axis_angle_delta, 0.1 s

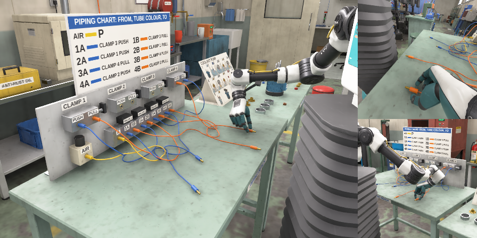R 273 -389 17, -43 21 -88, 43 90 1, 13, tips 15 27 124, 15 67 125, 6 43 74, -10 40 66, -21 40 59. Base. Camera 439 776 528, 12 -92 -38, -99 -13 1

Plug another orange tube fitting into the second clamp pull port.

position: -0.1 0.0 -0.3; rotation: -1.00 -0.04 -0.08 0.1; thumb: 0.0 -0.1 0.0; index: -0.1 0.1 0.0; middle: 0.0 0.0 0.0; ring: 0.0 -0.1 0.0; little: 0.0 0.0 0.0
base: 0.0 0.0 0.0
